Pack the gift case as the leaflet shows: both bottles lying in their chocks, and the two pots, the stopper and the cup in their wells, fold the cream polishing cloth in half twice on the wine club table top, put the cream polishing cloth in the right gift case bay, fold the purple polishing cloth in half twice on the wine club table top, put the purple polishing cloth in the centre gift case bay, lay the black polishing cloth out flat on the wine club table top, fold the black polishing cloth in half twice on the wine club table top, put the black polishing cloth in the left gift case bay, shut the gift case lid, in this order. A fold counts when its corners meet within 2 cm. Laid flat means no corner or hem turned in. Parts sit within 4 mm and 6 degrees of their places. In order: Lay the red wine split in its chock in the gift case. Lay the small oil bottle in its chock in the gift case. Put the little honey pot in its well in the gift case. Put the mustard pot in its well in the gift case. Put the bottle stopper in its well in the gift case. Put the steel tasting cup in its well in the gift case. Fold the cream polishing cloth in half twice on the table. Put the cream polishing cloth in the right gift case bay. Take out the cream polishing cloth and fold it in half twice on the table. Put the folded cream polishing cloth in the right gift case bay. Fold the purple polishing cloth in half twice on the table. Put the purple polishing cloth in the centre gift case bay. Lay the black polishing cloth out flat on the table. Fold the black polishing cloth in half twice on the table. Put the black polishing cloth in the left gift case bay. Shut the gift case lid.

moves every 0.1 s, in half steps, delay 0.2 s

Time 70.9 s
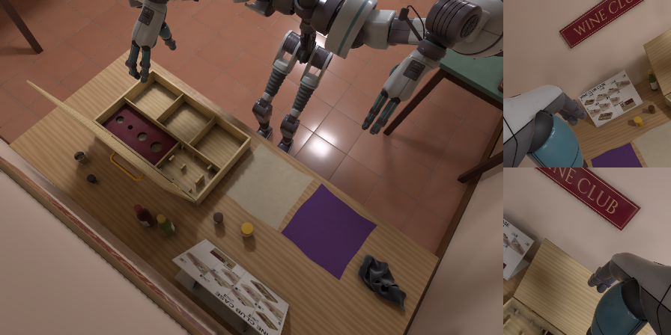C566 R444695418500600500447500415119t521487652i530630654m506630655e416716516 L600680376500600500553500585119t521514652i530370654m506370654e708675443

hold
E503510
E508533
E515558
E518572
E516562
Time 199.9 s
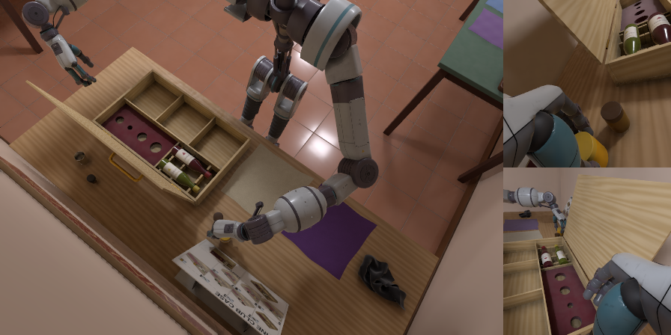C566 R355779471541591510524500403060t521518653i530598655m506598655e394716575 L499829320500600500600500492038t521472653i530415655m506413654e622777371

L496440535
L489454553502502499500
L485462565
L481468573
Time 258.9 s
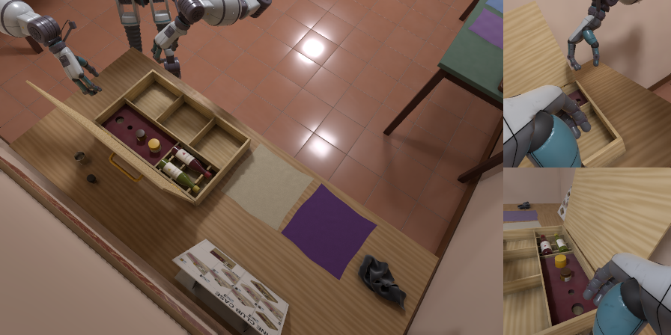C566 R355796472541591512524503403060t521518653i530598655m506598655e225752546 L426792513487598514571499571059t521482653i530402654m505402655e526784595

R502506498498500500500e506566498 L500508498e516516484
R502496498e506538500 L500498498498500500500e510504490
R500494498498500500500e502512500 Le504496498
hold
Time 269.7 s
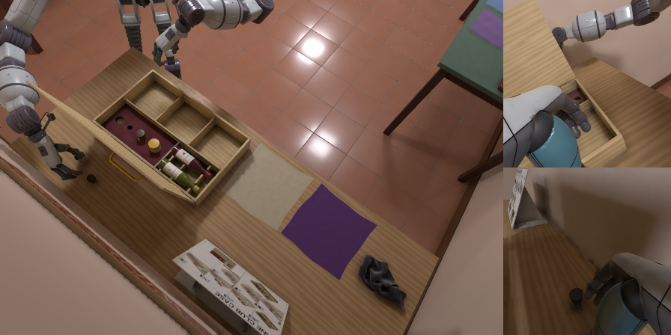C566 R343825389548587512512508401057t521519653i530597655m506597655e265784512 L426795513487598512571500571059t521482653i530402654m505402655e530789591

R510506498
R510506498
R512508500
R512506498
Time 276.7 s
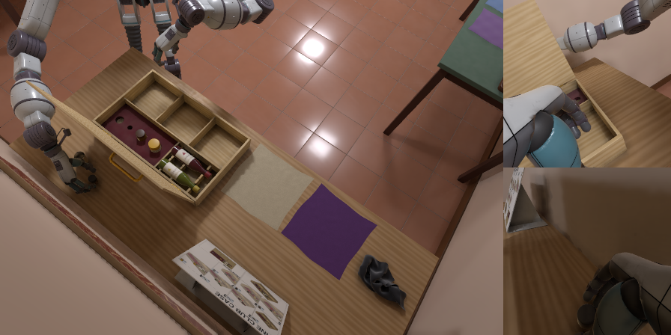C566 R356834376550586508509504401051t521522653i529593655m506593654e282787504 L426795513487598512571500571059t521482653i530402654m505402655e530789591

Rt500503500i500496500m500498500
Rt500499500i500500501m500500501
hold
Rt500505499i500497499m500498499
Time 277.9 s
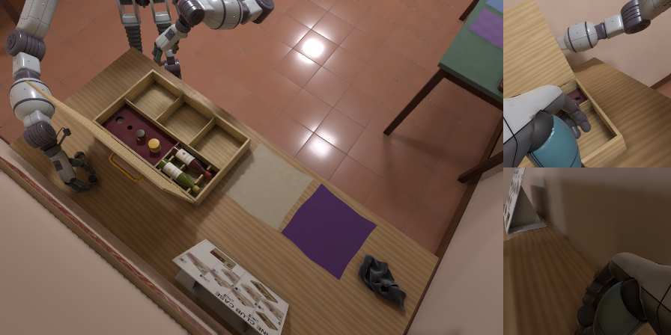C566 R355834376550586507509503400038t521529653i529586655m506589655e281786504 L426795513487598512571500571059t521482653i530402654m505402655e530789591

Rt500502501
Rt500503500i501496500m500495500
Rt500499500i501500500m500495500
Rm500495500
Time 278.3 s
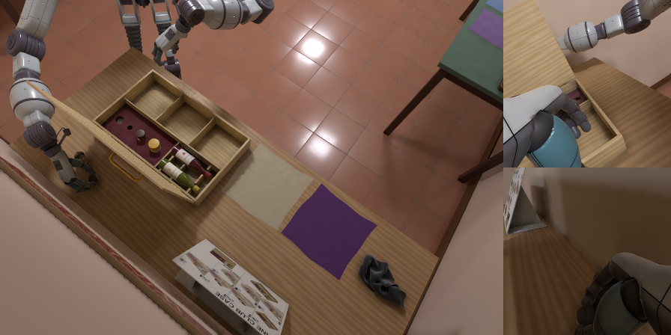C566 R355834376550586507509503400030t522533653i529582655m506584654e281786504 L426795513487598512571500571059t521482653i530402654m505402655e530789591

Ri500501500m500495500
Rt500506499i499496499m500500499
Rt500512498i499493499m500500499
Rt500509498i500495499m500501499
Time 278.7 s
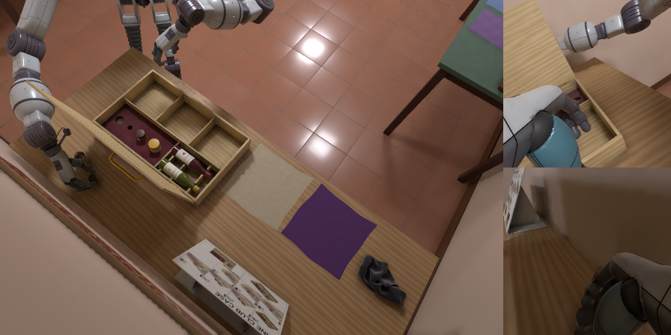C566 R355834376550586507509503400030t522531653i530583655m506579655e281786504 L426795513487598512571500571059t521482653i530402654m505402655e530789591

Ri500495499m500498499
Rt501508498i500494498m500497499
Rt501509498i500493498
R500498500
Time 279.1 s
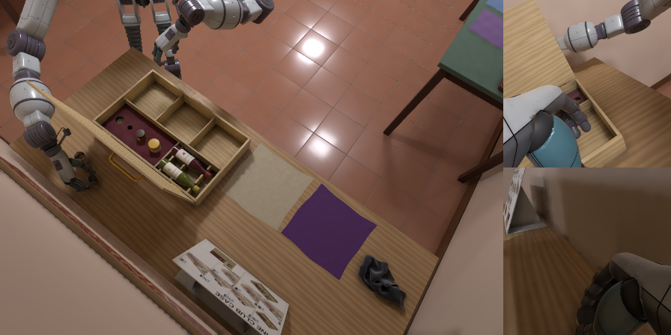C566 R355834376550586507509503400027t521534653i530581655m506581654e281786504 L426795513487598512571500571059t521482653i530402654m505402655e530789591

R496484502
R490468504
R474460510
R460464521
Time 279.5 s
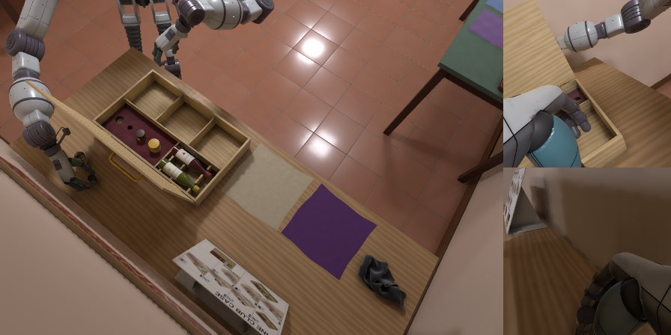C566 R355832377550586507509503400026t521534653i530581654m505581654e280786504 L426795513487598512571500571059t521482653i530402654m505402655e530789591

R448470527t502510498
R445474531502500500500t502511498i499493498m500497499
R443478535t502512497i499492498
R445480537t502513497i499491498m501496499
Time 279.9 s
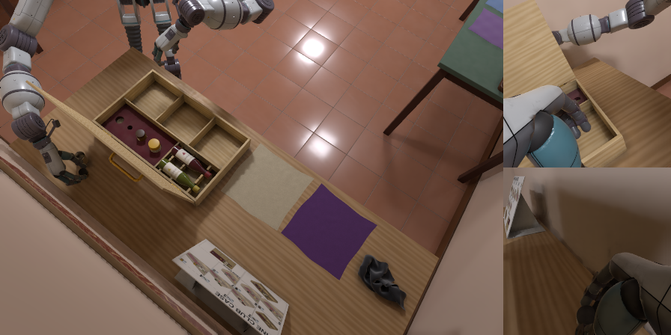C566 R347824381550587507509503400026t521534653i530581654m505581654e272784507 L426795513487598512571500571059t521482653i530402654m505402655e530789591

R447480539
R447482539
R449484543t501513497i500490497e441484539
R451482545
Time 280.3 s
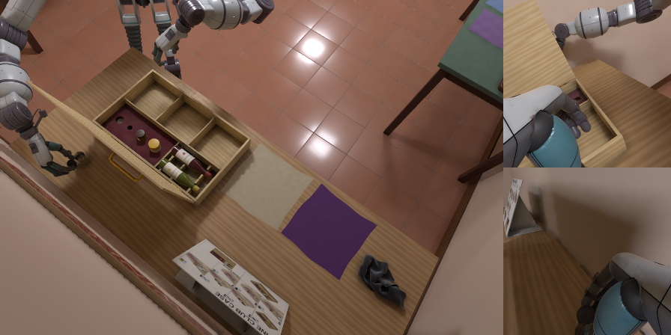C566 R335820389549587507509503400026t522535653i530581655m506580654e261783514 L426795513487598512571500571059t521482653i530402654m505402655e530789591

R451482547
R451482545
R449482545
R451482547
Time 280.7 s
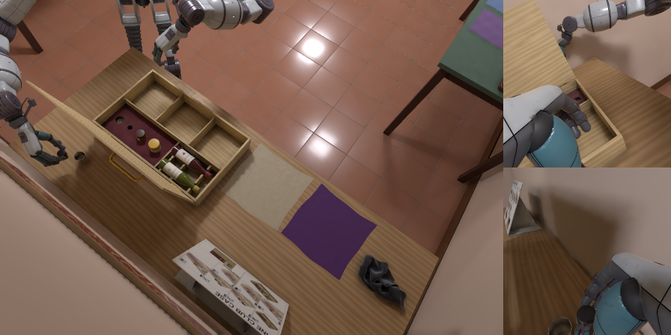C566 R325817398549587507509503400026t521534653i530581654m506580654e249780523 L426795513487598512571500571059t521482653i530402654m505402655e530789591

R459484553500502500500
R467484559500506500500
R471484562500508500500
R469482563502508500500
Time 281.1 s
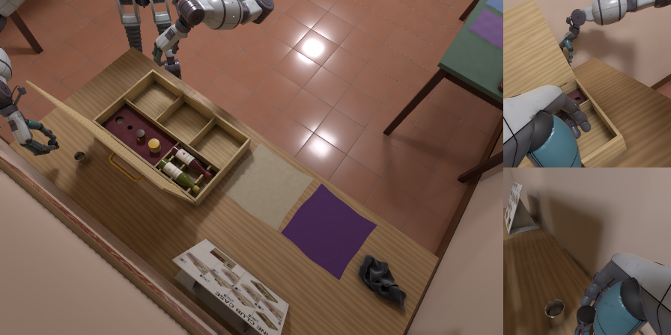C566 R316813408549587506508503400026t521534653i530581654m506580654e238776533 L426795512487598512571500571059t521482653i530402654m505402655e530789591

R469484563502508498500e447452555
R471486562502508498500
R471486562502508500500
R473484562500508500500
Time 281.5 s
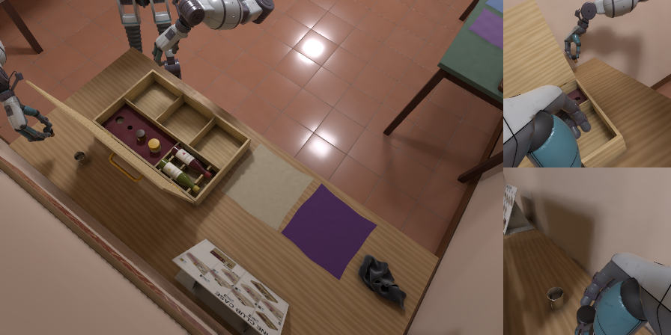C566 R310810421550587503501503400026t521534653i530581654m506580654e227768544 L426795513487598512571500571059t521482653i530402654m505402655e530789591

R481482562500508500500
R495484562502508500500
R517486560502508498500
R533490557500510500500
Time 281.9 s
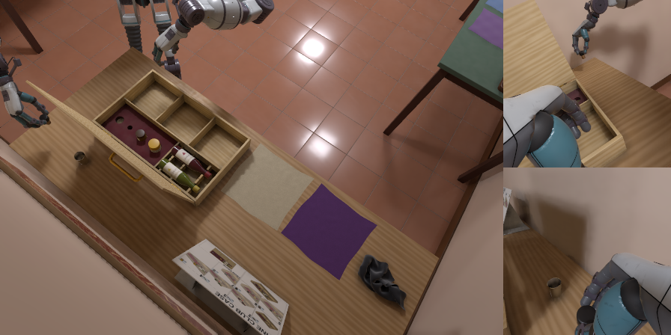C566 R305807434550587499495502400026t521534653i530581654m506580654e217756556 L426795513487598512571500571059t521482653i530402654m505402655e530789591

R543492555500510500500
R543490555502510500500
R543490555502510500500
R541490557500510500500
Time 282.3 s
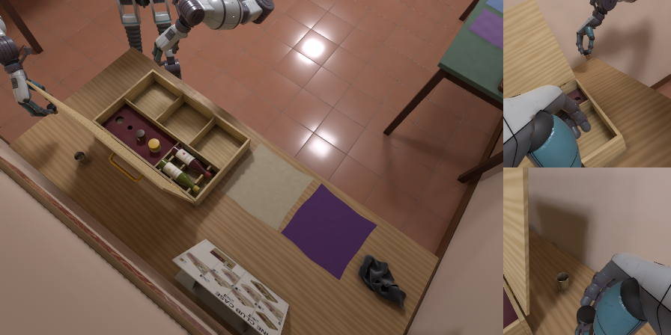C566 R312804445550587496487502401026t521535653i530581654m506580654e213748562 L426795513487598512571500571059t521482653i530402654m505402655e530789591

R539492557500510500500
R539492555500510500500
R543492551502510500500
R549492545502510500500
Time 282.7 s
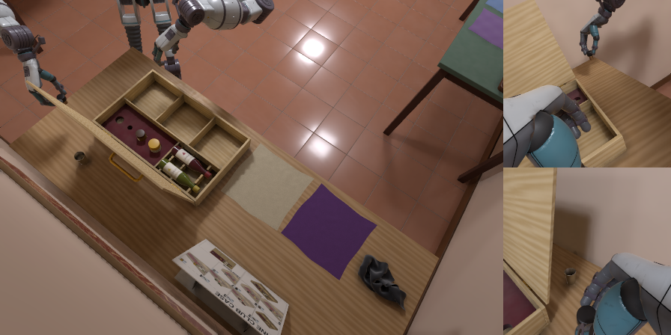C566 R320802457549587492480502402026t521534653i530581654m506580654e212745564 L426795513487598512571500571059t521482653i530402654m505402655e530789591

R558496525502510500500
R566500507500510500500e537594455
R570504495500510500500t503513497m500497499
R570502493500510500500
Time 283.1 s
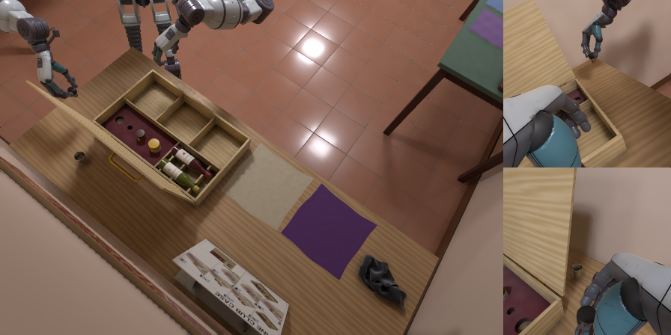C566 R331801464549587489472503404026t521534653i530581654m506580654e214751562 L426795513487598512571500571059t521482653i530402654m505402655e530789591

R572504497500510500500
R572504499500510502500
R572504501500510502500
R572502499500510500500e575570441
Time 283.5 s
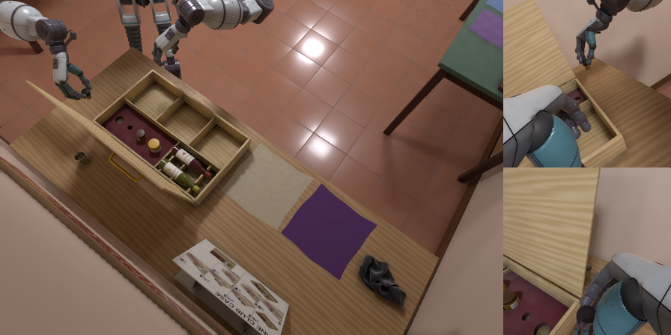C566 R345802463548586485465503406026t522534653i530581654m506580654e225772551 L426795513487598512571500571059t521482653i530402654m505402655e530789591

R570506493500508500500e575560443
R568508485500508500500e575554447
R562512473
R555514463
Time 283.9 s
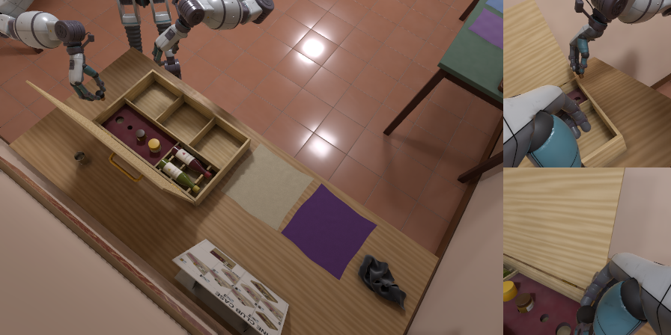C566 R359803462547586482459503409026t522534653i530581654m506580654e240787539 L426795513487598512571500571059t521482653i530402654m505402655e530789591

R549520457500502502500
R549518455
R551518455500504500500
R551520455e555520467
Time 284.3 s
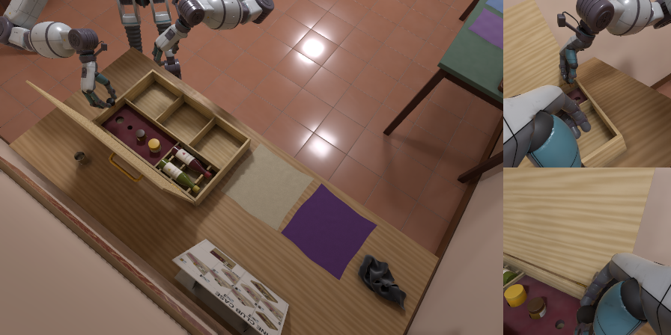C566 R371806454546587481457503410026t522534653i530581654m506580654e254795530 L426795513487598512571500571059t521482653i530402654m505402655e530789591

R547522459e550514471
R539528461498502500500e544516479
R528542472e530520496
R518558484e514520510
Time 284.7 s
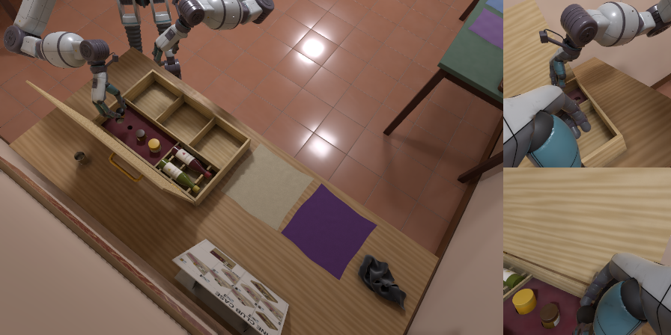C566 R381810445546587481456503410026t522534653i530581654m506580654e266800523 L426795513487598512571500571059t521482653i530402654m505402655e530789591

R508550490
R504536494
R502518496t501513497
hold
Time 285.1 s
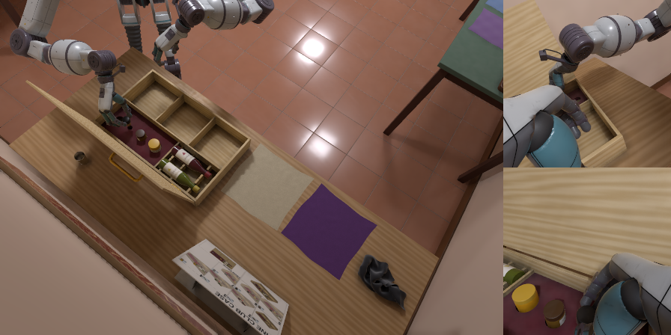C566 R384820442545587480455503411026t522534653i530581654m506580654e270803523 L426795513487598512571500571059t521482653i530402654m505402655e530789591

hold
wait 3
R500502502
R498504504
R496508504
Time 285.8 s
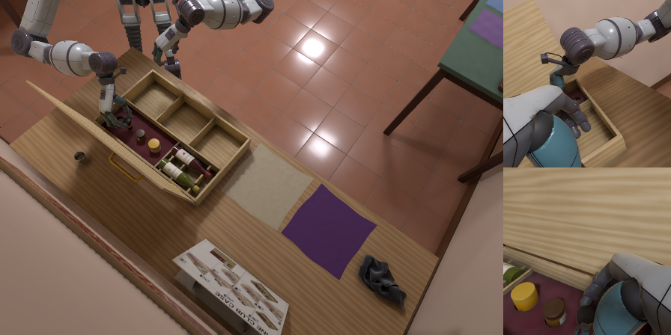C566 R384821441546587480455503411026t522534653i530581654m506580654e271804524 L426795513487598512571500571059t521482653i530402654m505402655e530789591

R496510504
R498512502
R498512502
R498510502
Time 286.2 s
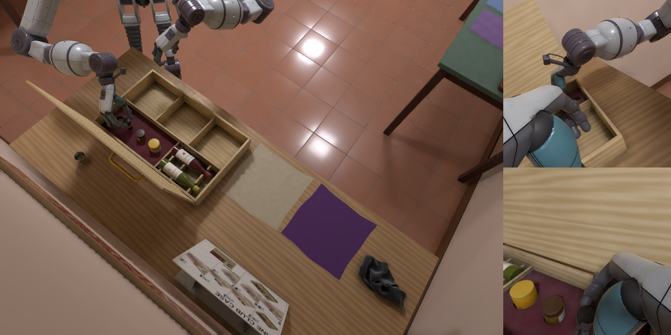C566 R384823442546587480455503411026t522534653i530581654m506580654e270805525 L426795513487598512571500571059t521482653i530402654m505402655e530789591

R500510502
R500510500
R500512500
R500510500
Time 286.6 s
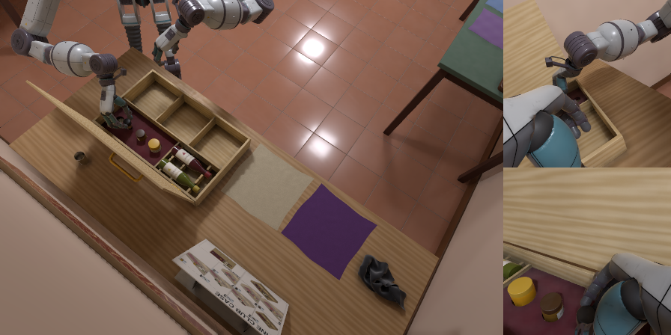C566 R384825442546587480455503411026t522534653i530581654m506580654e270806526 L426795513487598512571500571059t521482653i530402654m505402655e530789591

R502510500
R502512500
R500512500
R498512500
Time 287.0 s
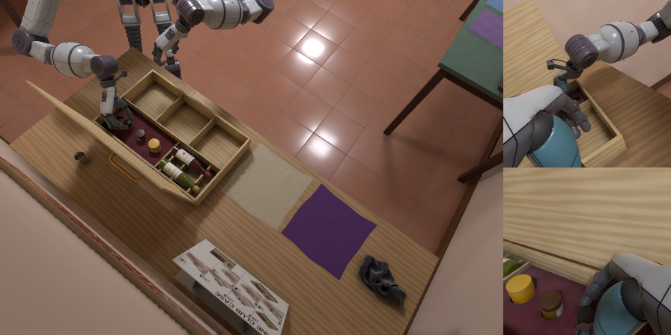C566 R384827442546587480455503411025t522535653i530581654m506580654e270806527 L426795513487598512571500571059t521482653i530402654m505402655e530789591

R498510500
R500510500e496498500
R500510500
R498508500
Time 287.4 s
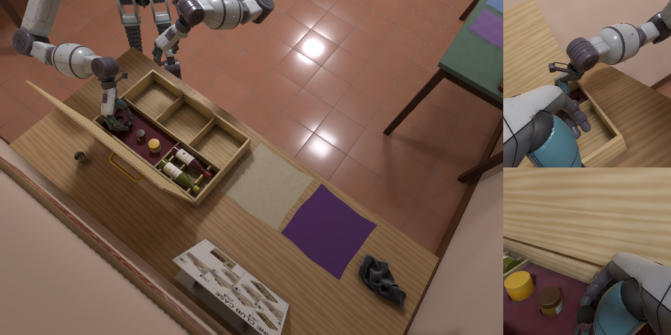C566 R384830442546587480455503411025t522535653i530581654m506580654e270807528 L426795513487598512571500571059t521482653i530402654m505402655e530789591

R500500500
hold
hold
hold
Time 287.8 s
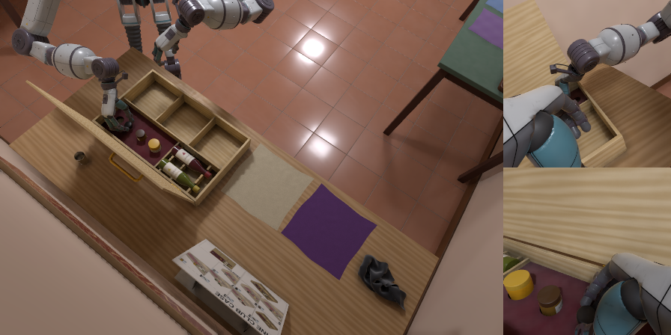C566 R384831442546587480455503411025t522534653i530581654m506580654e269807528 L426795513487598512571500571059t521482653i530402654m505402655e530789591

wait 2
Rt501512497
R498500500t500506499i500496499m500499500
Rt500499500i500501500m500501500
hold
Ri500501500m500501500
